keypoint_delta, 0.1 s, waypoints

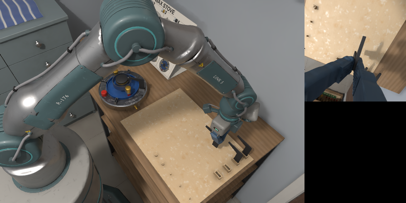R 236 755 430, 0 100 0, 73 0 69, 4. Camera 893, 0 78 62, 100 1 0

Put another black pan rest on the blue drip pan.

R469496545504500502491500502
